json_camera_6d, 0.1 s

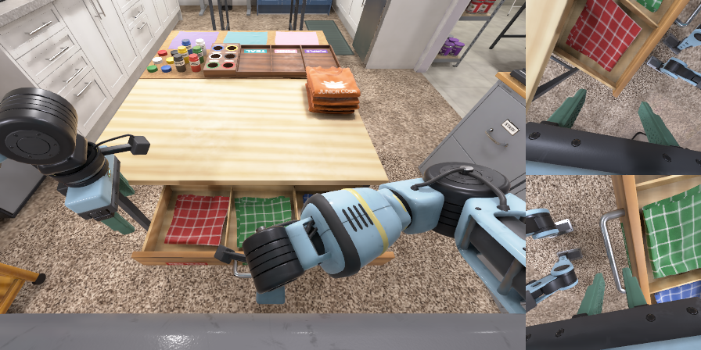R 13 222 475, 0 51 86, 1 -86 51, 28. L -272 67 423, 0 61 80, 35 75 -57, 80. Base. Head 0 53. Camera 1270, 0 -61 -80
{"right": {"position": [0.013, 0.222, 0.475], "rotation": [-1.000, -0.004, 0.003, 0.005, -0.863, 0.505], "gripper": 0.028}, "left": {"position": [-0.272, 0.067, 0.423], "rotation": [0.938, -0.275, 0.209, 0.345, 0.746, -0.569], "gripper": 0.080}, "base": [0.000, 0.000, 0.000], "head": [0.000, 0.921]}

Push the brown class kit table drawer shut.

{"right": {"position": [0.012, 0.235, 0.496], "rotation": [-1.000, -0.006, -0.001, 0.004, -0.863, 0.505], "gripper": 0.028}, "left": {"position": [-0.271, 0.067, 0.423], "rotation": [0.938, -0.275, 0.209, 0.345, 0.746, -0.569], "gripper": 0.080}, "base": [0.000, 0.000, 0.000], "head": [0.000, 0.921]}
